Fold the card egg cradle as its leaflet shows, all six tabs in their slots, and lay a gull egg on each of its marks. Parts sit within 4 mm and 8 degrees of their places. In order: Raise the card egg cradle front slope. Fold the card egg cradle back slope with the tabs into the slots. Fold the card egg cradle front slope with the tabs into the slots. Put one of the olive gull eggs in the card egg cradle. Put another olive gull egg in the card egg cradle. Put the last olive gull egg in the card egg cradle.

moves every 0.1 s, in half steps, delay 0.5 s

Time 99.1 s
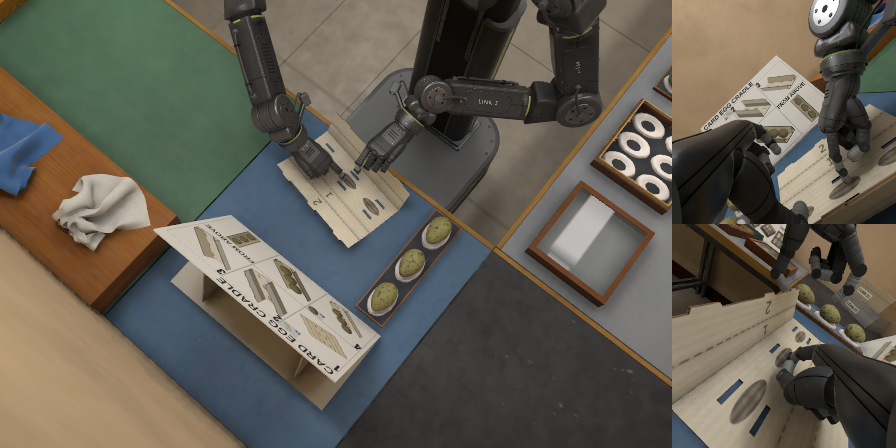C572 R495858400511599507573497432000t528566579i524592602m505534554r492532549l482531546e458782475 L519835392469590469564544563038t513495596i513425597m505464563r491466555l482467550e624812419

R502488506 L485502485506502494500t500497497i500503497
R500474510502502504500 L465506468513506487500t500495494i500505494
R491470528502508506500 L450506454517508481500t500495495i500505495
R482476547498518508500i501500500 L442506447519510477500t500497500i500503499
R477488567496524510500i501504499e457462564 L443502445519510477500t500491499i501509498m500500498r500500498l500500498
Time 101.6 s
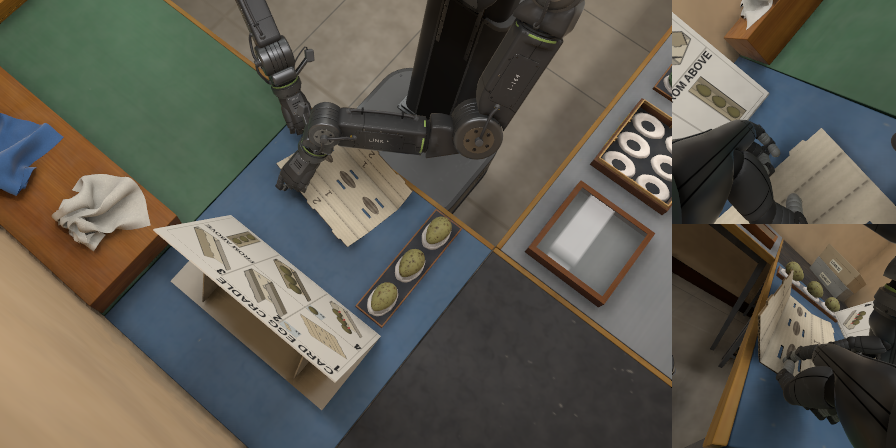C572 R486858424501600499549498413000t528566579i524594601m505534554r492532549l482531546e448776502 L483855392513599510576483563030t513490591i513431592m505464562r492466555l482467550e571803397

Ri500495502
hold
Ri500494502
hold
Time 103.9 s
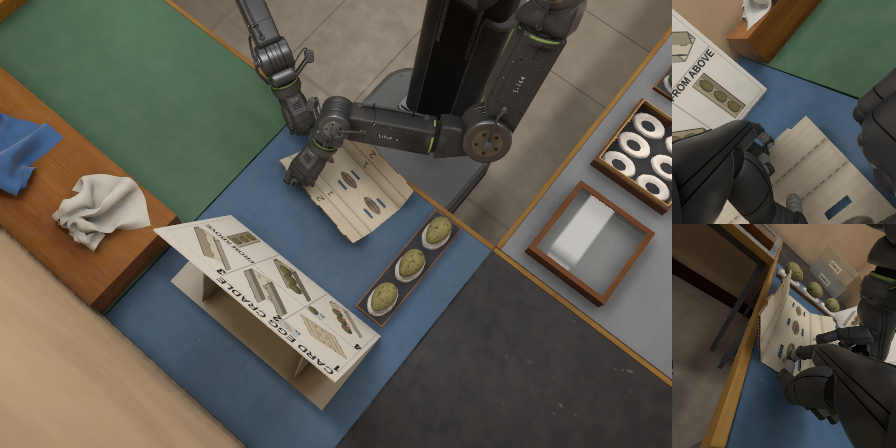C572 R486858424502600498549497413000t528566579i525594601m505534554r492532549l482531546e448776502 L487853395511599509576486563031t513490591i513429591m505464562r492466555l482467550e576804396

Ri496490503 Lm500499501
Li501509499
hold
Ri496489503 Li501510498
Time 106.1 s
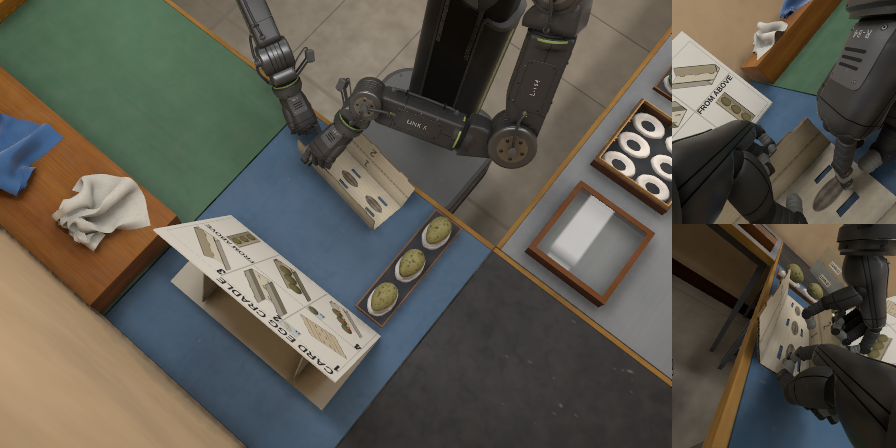C572 R486858424502600498550497413000t528566579i524592602m505534554r492532549l482531546e448776502 L496848402498600498583503556029t513490591i513433591m505464563r492466555l482467550e589805393

Li500503500
L506506506
Ri495491503 L510506508i500502500
L513508513
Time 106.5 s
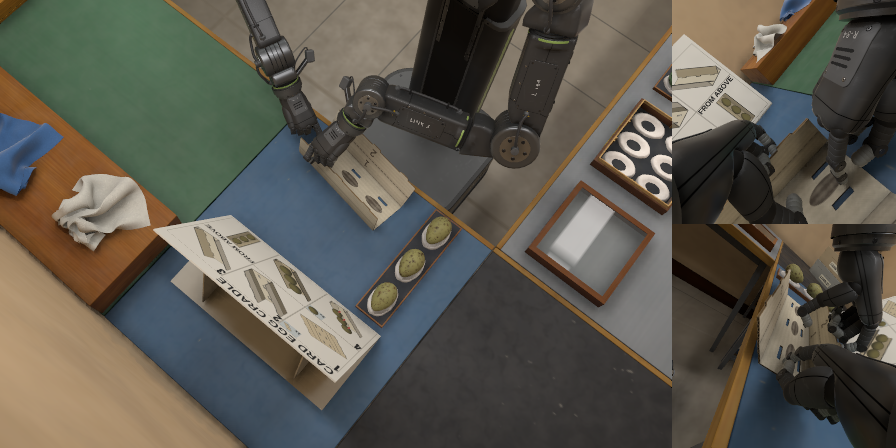C572 R486858424502600498550497413000t528566579i524592602m505534554r492532549l482531546e448776502 L497848403497600498583504555028t513490591i513434591m505464562r492466555l482467550e590806393

L515508515i500502500
Ri496491503 L515510515i500502500
L515512515
L515514515i500502500
L515514515i500501500m499500500
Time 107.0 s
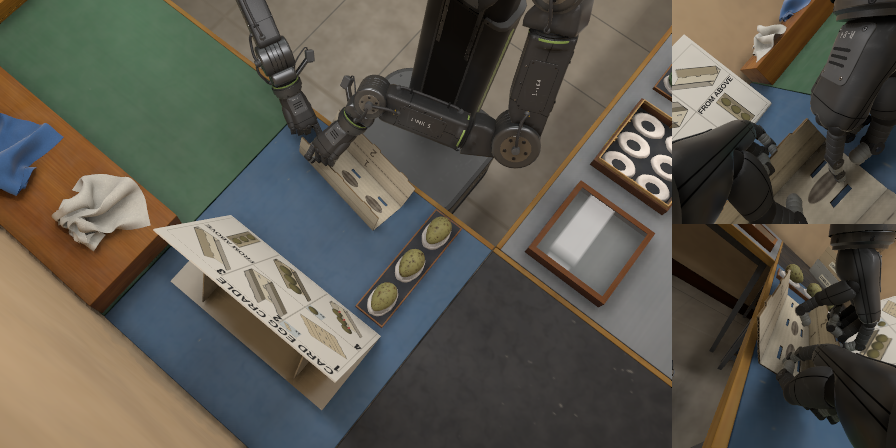C572 R486858424502600498550497413000t528566579i524592602m505534554r492532549l482531546e448776502 L498848404497600498583504555029t513490591i513433591m505463563r492466555l482467550e591806394

L513514513
L513512513
L510510510
L508508508m501500499
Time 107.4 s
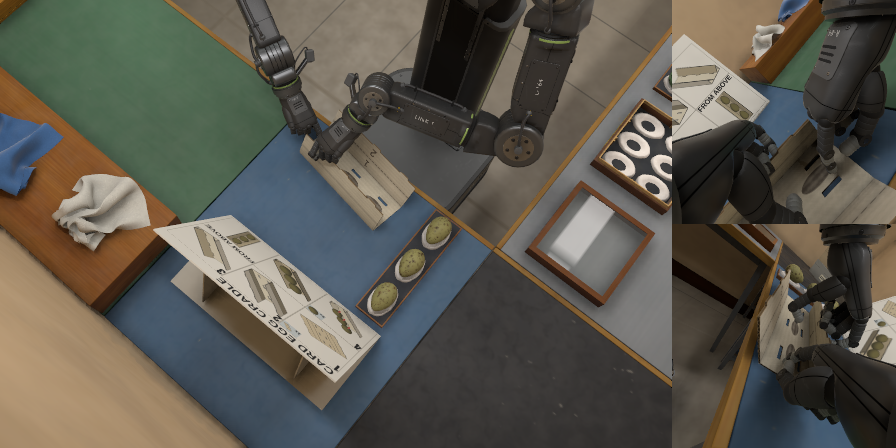C572 R486858424502600498550497413000t528566579i524592602m505534554r492532549l482531546e448776502 L500849405497600498583504555029t513490591i513433591m505463563r492466555l482467550e592807394

hold
Li500502500
L502504502
hold
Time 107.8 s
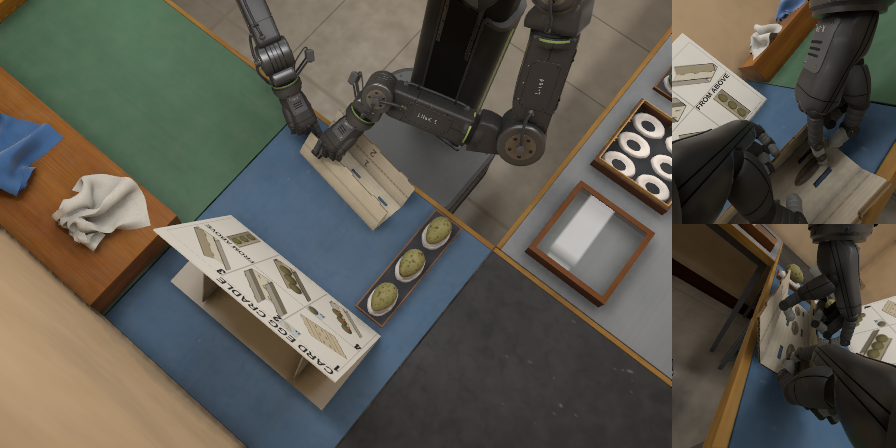C572 R486858424502600498550497413000t528566579i524592602m505534554r492532549l482531546e448776502 L502850407497600498583504555030t513490591i513432591m504463563r492466555l482467550e594807395

hold
hold
L496498496
L490492490
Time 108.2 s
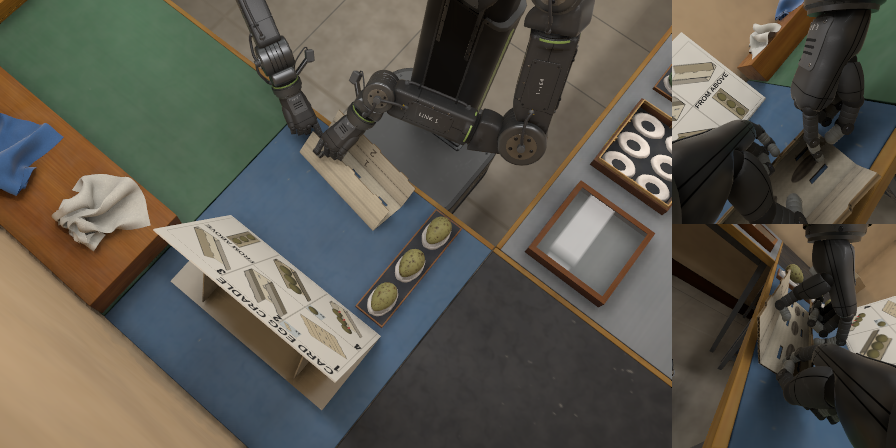C572 R486858424502600498550497413000t528566579i524592602m505534554r492532549l482531546e448776502 L502851408497600498583504555030t513490591i513431591m505463562r492466555l482467550e595808396

L483488483e481490485
Ri496491502 L477486479i500501500
L473488475
L471490473
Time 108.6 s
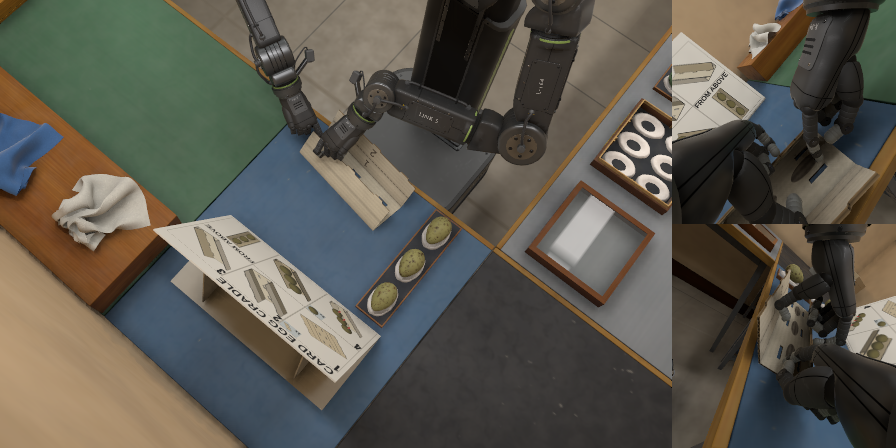C572 R486858424502600498550497413000t528566579i524592602m505534554r492532549l482531546e448776502 L502851408497600498583504555030t513490591i513431591m505463562r492466555l482467550e595808396

L469496473i500499500
L469500471m499500501
Ri497491503 L469506473m499501502
L469510475
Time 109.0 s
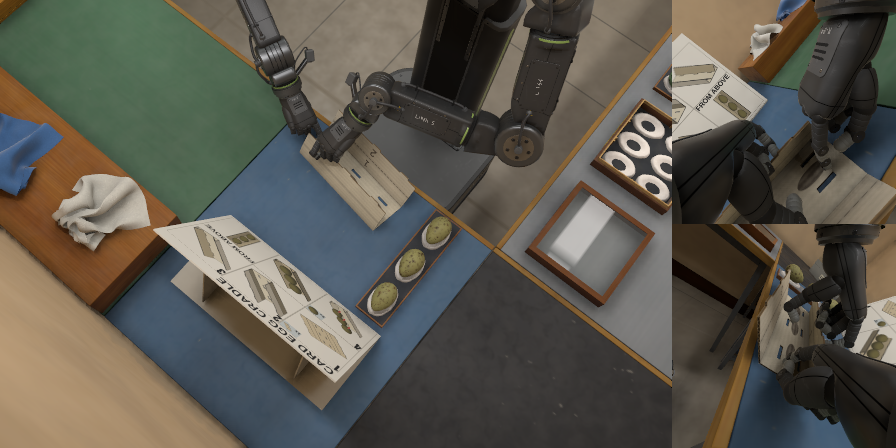C572 R486858424502600498550497413000t528566579i524592602m505534554r492532549l482531546e448776502 L499849405497600498583503555029t513490591i513433591m505463562r492466555l482467550e592806394

L471512477
L475510481
L479502483m500500503
L481488485
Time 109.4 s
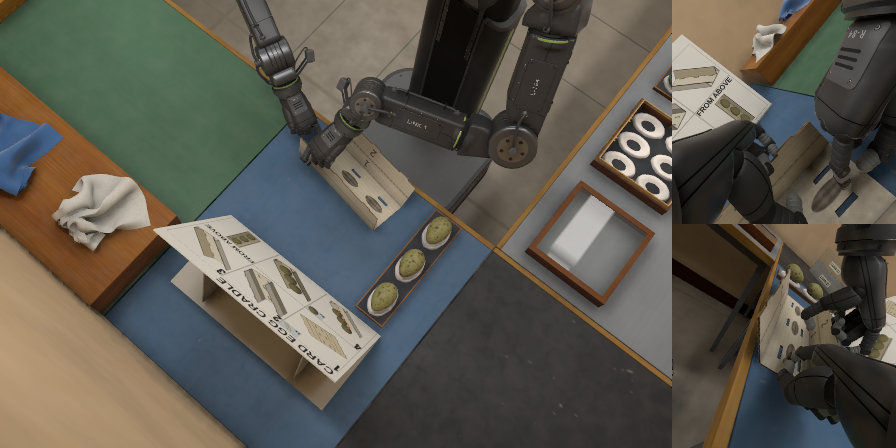C572 R486858424502600498550497413000t528566579i524592602m505534554r492532549l482531546e448776502 L495848402497600498583503555030t513490591i513432591m505463561r492466555l482467550e589805393

Ri496491503 L486462491
L492440496m501499500
L498446500m501499499
L502464500
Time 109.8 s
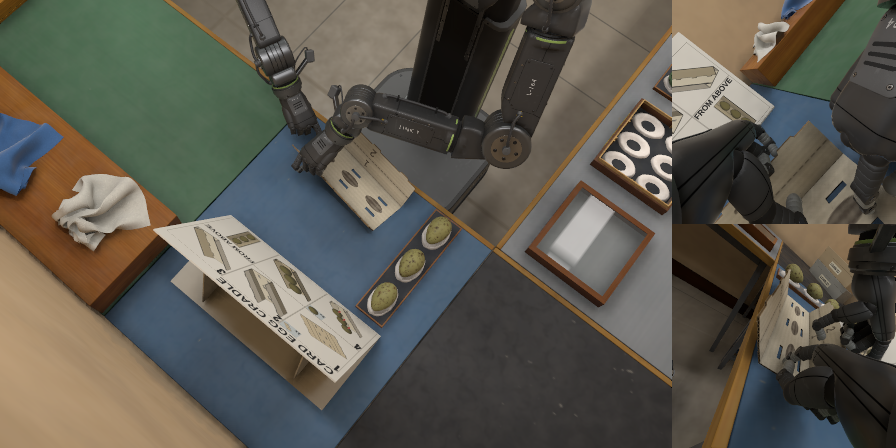C572 R486858424502600498549497413000t528566579i524592602m505534554r492532549l482531546e448776502 L491848398497600498583503555029t513490591i513432591m505464562r492466555l482467550e585804392

Lm500500499
hold
hold
hold
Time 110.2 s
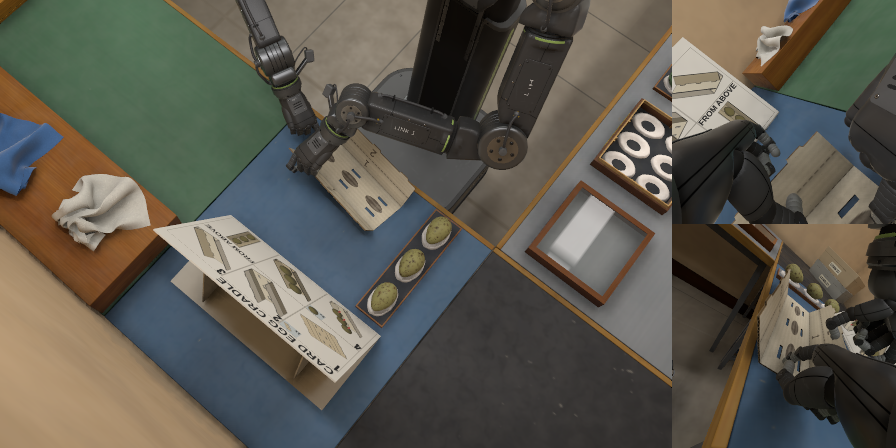C572 R486858424502600498550497413000t528566579i524592602m505534554r492532549l482531546e448776502 L488842396497600498583503555030t513490591i513432591m505463564r492466555l482467550e583803391

hold
Lt500502503i500497504m500500503r500500501
Lt503507509i501491511m499499517r500502510l501502505
Lt500513512i502484512m498481535r498490534l501500521
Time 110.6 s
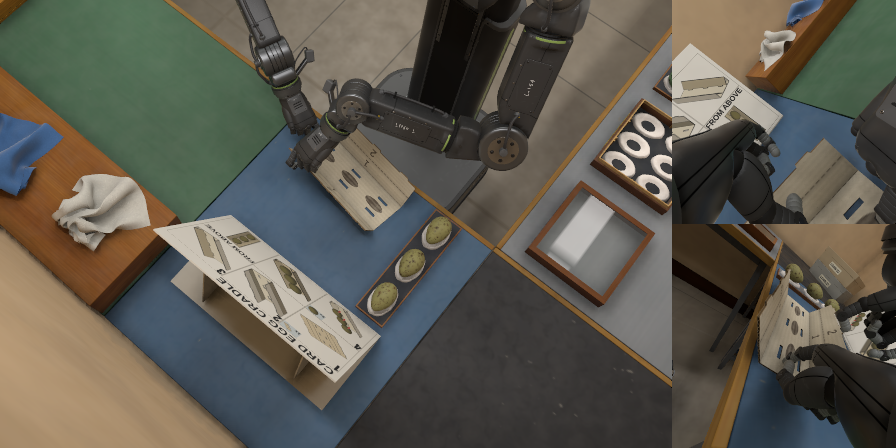C572 R486858424502600498550497413000t528566579i524592602m505534554r492532549l482531546e448776502 L488840396498600498583503555030t513490591i513432591m505463563r492466555l482467550e582802390

Lt499517509i503486508m498454537r497461545l497480538
Lt499513504i504490502m499455524r497446534l493451532
Lt499507500m500466507r499454512l493450515
Lt500503500m500484500r501480500l497469499
Lr501491498l500488495
Lt500501500l501493496
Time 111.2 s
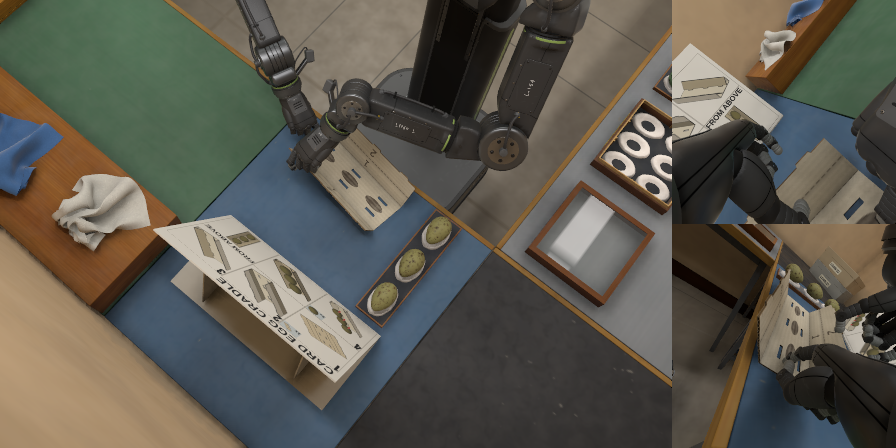C572 R486858424502600498550497413000t528566579i524592602m505534554r492532549l482531546e448776502 L488840396498600498583503555043t515497600i514421602m504461582r492468569l483469558e582802390

L502502500t500497501i500507501m500503500r500502500l501504502
Ri495490503 L502508496496496506500t500492501i500509501m500509500r500509500
L504518490491490512500t500488501i500508501m500512500r500512500l500506503e514506507
L505524486489486518500t499494500i500506500m500505500r500504500
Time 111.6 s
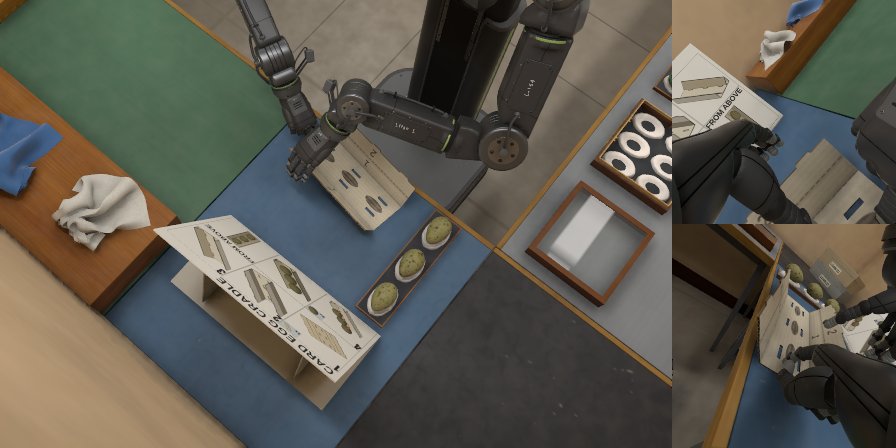C572 R486858424502600498550497413000t528566579i524592602m505534554r492532549l482531546e448776502 L488840396498600498583503555081t513510603i517411604m503412606r489414603l476418589e582802390

L507526484487484519500t499496500m500505500r500503500l500501500
L507526484485482519500t500496501i500503501m500502500r500502500
L507526482485484519500t501485501i500507501m500505500
L507528488483488519500t500497500i500502500m500501500
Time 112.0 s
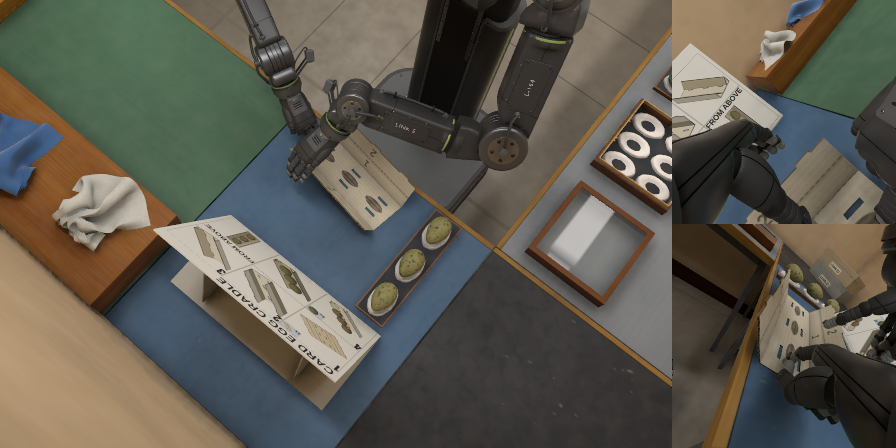C572 R486858424502600498550497413000t528566579i524592602m505534554r492532549l482531546e448776502 L489841396497600497583505556075t513505605i517419605m503416605r490417602l477420590e583803391

L508528492483492519500t500492500i500505500m500502500
L510528498483496519500t500507499i500496499m500499500
Ri496491503 L512528501483498519500
L512528501485500519500
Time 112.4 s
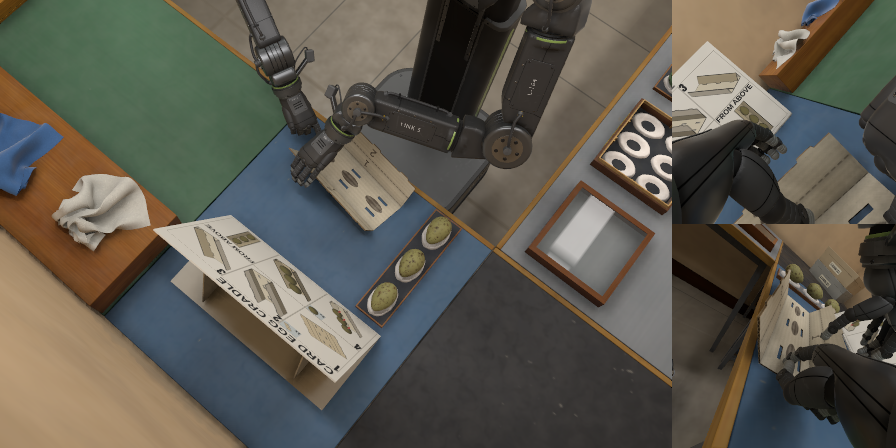C572 R486858424502600498550497413000t528566579i524592602m505534554r492532549l482531546e448776502 L489844394489599491578515561064t512499605i517423605m503422605r490422602l477424591e586804393

L510526502485500519500
L508518502
hold
hold
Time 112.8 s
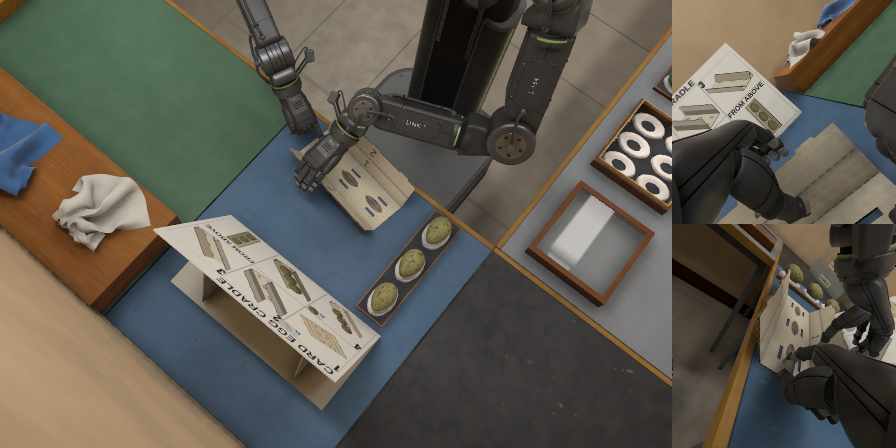C572 R486858424502600498550497413000t528566579i524592602m505534554r492532549l482531546e448776502 L490848392480596481572528563053t513492605i517428606m503424605r490423602l478424591e589807396

hold
L500502500
hold
Lt500497500i500504500m500503500r500503500l499503500
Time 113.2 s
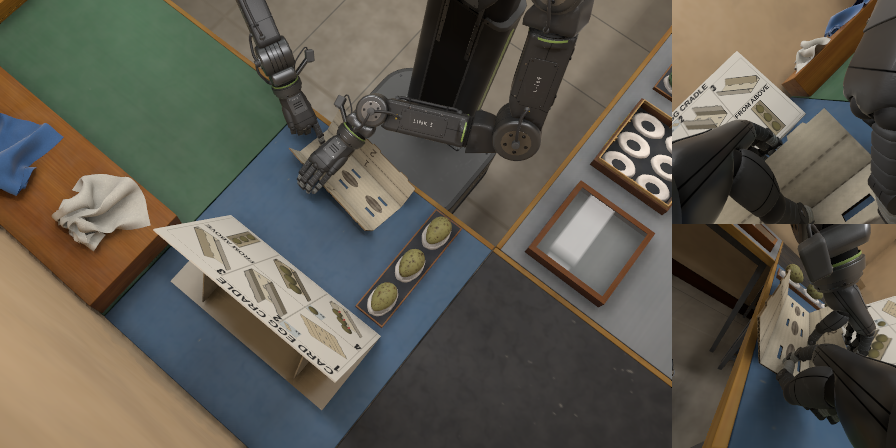C572 R486858424502600498550497413000t528566579i524592602m505534554r492532549l482531546e448776502 L491852392471592474569539561062t513498604i517424605m503423605r490423602l478424591e593809399

Lt500495500i500506500m500505500r500505500l499505500
L500500500i500506500l499500500
Ri497491502 L500500502t500495500i500506500m500505500r500505500
Lt500495500i500506500m500505500r500505500
Lt500495500i500505500m500505500r500505500l500499500
Lt500495500i500505500m500505500r500505500
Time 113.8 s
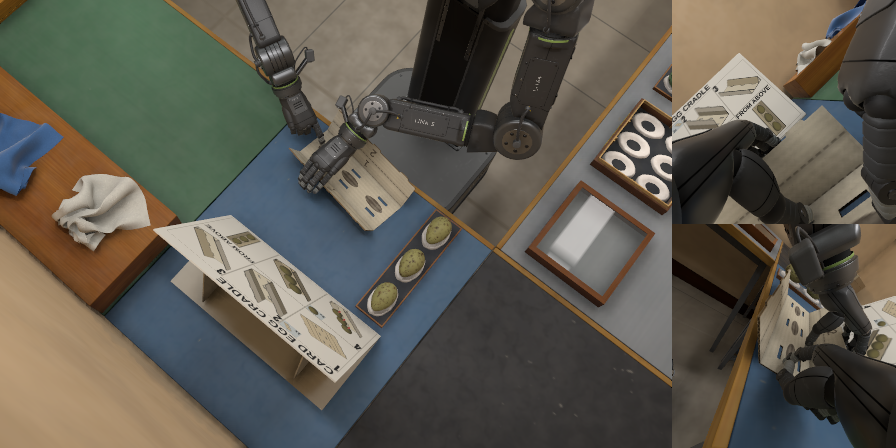C572 R486858424502600498550497413000t528566579i524592602m505534554r492532549l482531546e448776502 L491852392470591473568540561059t513497604i517426605m503425605r490425602l477426592e593810400

Ri496490503 Lt500496500i500505500m500505500r500505500
Lt500496500m500505500r500505500
Lt500496500i500504500m500505500r500505500
Ri496489503 Lt500496500i500504500m500505500r500505500
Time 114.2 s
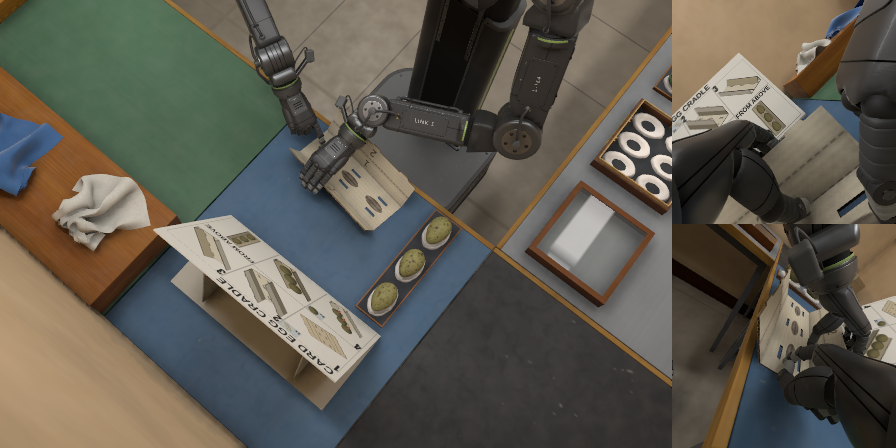C572 R486858424502600498550497413000t528566579i524592602m505534554r492532549l482531546e448776502 L491852392470591473568541561045t513490604i517433605m503431605r490431602l476425592e593810400

Lt500501500i500504500m500506500r500505500
Li500504500m500506500r500505500
Ri496489504 Li500504501m500506500r500505500
Li500504500m500506500r500505500
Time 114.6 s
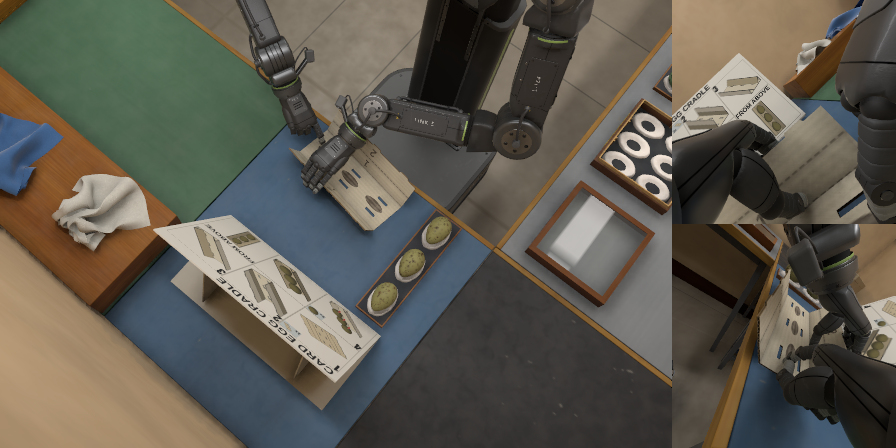C572 R486858424502600498550497413000t528566579i524592602m505534554r492532549l482531546e448776502 L491852392470591473568541561035t513486604i517439605m503437605r490437602l477425592e593810400

Li500505500m500506500r500505500
Ri496490503 Li500506500m500506500r500505500
Li501500500m500506500r500505500
Lm500506500r500505500
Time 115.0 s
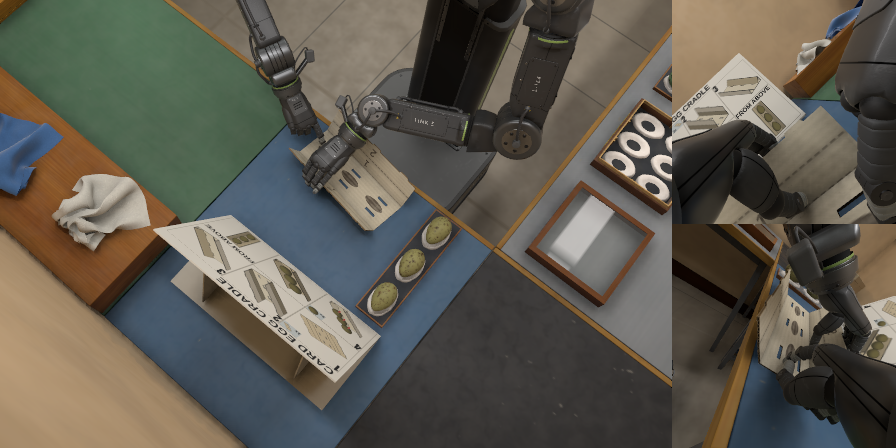C572 R486858424502600498550497413000t528566579i524592602m505534554r492532549l482531546e448776502 L491852392470591473568541561029t513486605i517444605m503445606r490443602l477425592e593810400

Lt500498500i500502500m500502500r500506500
Lt501485498i499510498m500502498r500506500
Lt502471492i499517494m500505496l501501500
Lt503464486i499519491m501508495
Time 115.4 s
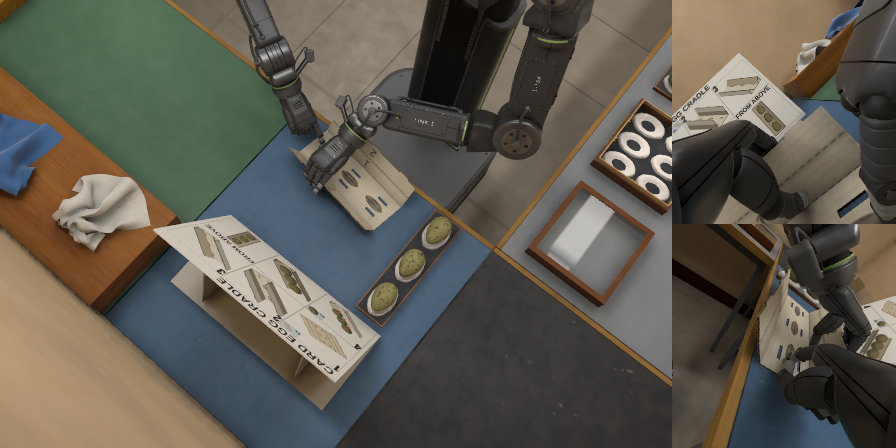C572 R486858424502600498549497413000t528566579i524592602m505534554r492532549l482531546e448776502 L491852392470591473568541561024t513486605i517449606m503452606r490449602l476425592e593810400

Ri497491502 Li499513494l500501500
L500502496t503472487i499510496m500507497r500504500l500502500
Lt503474489i500511496m500509497r500505499
Ri501489503 L502498496i500512496m501510496r501506497
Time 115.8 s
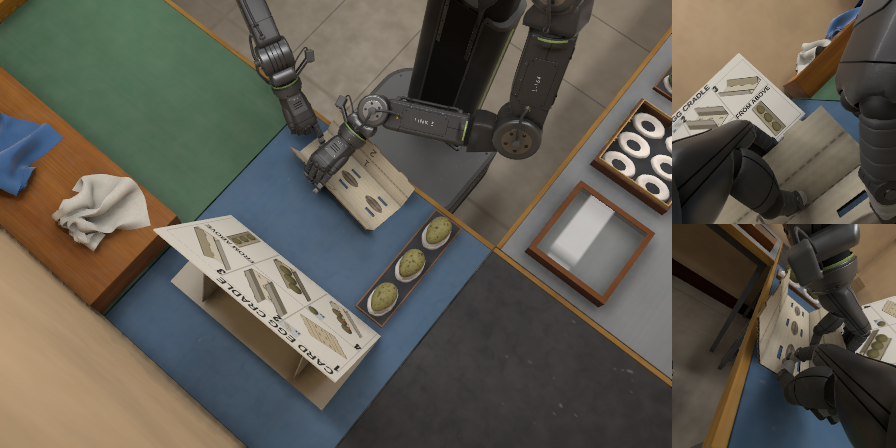C572 R486858424502600498549497413000t528566579i523592602m505534554r492532549l482531546e448776502 L491852393470591473568540561012t513481604i517455604m503457604r490457603l477425592e593810400

Ri500489503 Lt503472487i499513495m503511495r501507496l500501500
Lr501506497
hold
Ri501488504 Lt503470486i499510495l500501500
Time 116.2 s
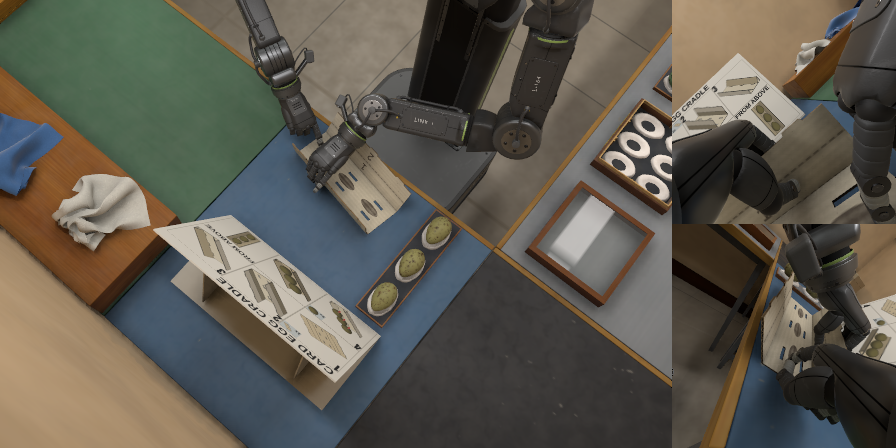C572 R486858423502600498549497413000t528566579i521593601m505534554r492532549l482531546e448776502 L491852393470592473569540561000t513473602i517460602m503460603r489458603l477427592e593810400

hold
hold
Ri502488504 Lt501484495i499504498m501505498r501502499
Lt500499500i499500500m500501500r500499500
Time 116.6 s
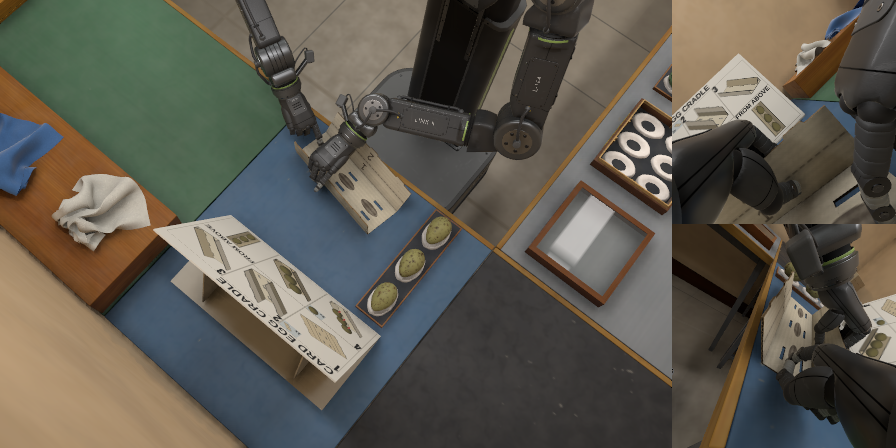C572 R486858423502600498549497413000t528566579i521593601m505534554r492532549l482531546e448776502 L491852393470592474569540561000t513474603i517463603m503462604r489461602l477429592e593810400

Ri502487504 Lt500501500i500499500m500499500l500498500
Ri502488503 Lt500501500i500498500m500498500r500498500
Ri503488503 L502502496t500501499m500497499r500498500
Ri503488503 Li500497500m500497500r500497500l501499500
Ri503487503 Lt499503500i501496500m500496500r500496500
Lt499503500i501496500
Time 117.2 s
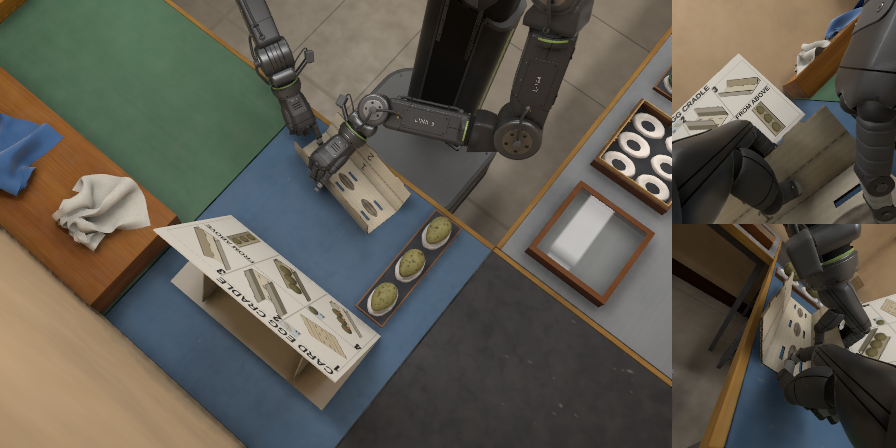C572 R486858423502600498549497413000t528566579i522593602m505534554r492532549l482531546e448776502 L491852393470592474569540561001t513476604i517462603m503462604r489460602l477430592e593810400

Ll500501500
hold
Ll500503500
Ri500489503 Lt500496501i500497501m501499501r500496500l500504500
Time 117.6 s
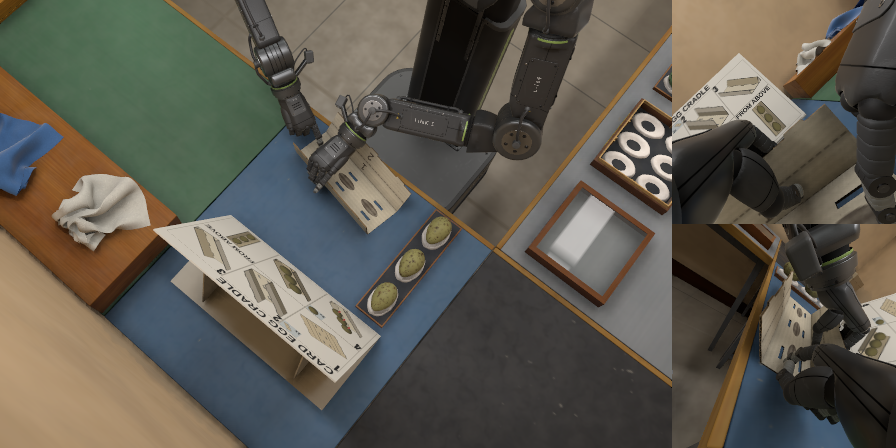C572 R485858423502600498548497413000t528566579i523593602m505534554r492532549l482531546e448776502 L491852392470592473568540561007t514478603i517459603m503459604r489457602l477427592e593810400

Lt500489499i499500500m501500500r500502500l500509500
Ri499489503 Lt501486498i499503499m501501500r500504500l500513500
Lt500494499i500502500m500501500l500516500
Ri499489503 L500496498i500501500l500517500
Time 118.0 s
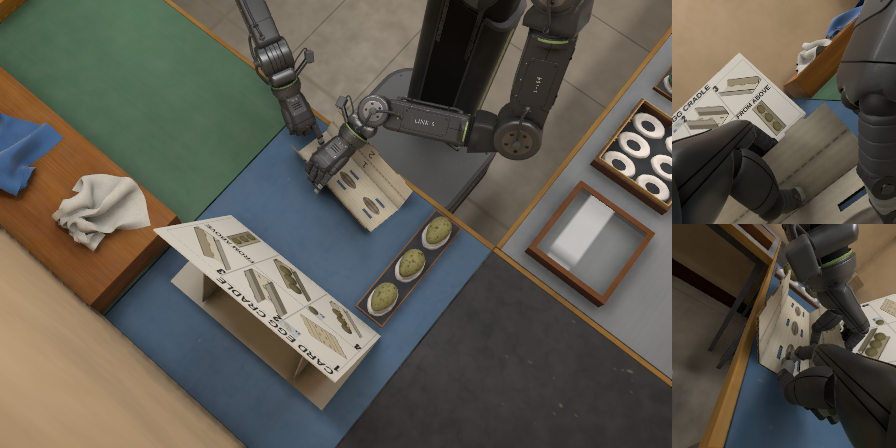C572 R486858423502600498549497413000t528566579i526591602m505534554r492532549l482531546e448776502 L491852392470591473568540561013t513481603i518455604m503457604r489455602l477427592e594810400

Ri499490503 L498490498t500495499m500499500l500502500
L498486498t500495499i500499500l501503499
L496482498t500496499i500498500l501503499
L498482498t500497500i500498501m500499501l500501500
